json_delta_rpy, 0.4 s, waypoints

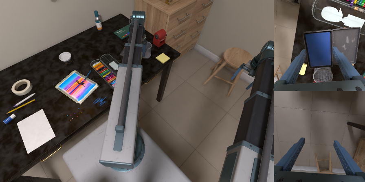R 775 35 142, 0 0 -100, 0 100 0, 80. L 505 597 142, 0 0 -100, -38 93 0, 72. Camera 9 54 829, 36 40 -84, 75 -67 0

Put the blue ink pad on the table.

{"right": {"position": {"x": 0.0, "y": -0.1, "z": 0.2}, "rotation": {"roll": 0.1, "pitch": -0.1, "yaw": 0.0}}, "left": {"position": {"x": 29.0, "y": -20.5, "z": -0.1}, "rotation": {"roll": -0.2, "pitch": -0.2, "yaw": 26.4}, "grip": 0.84}}
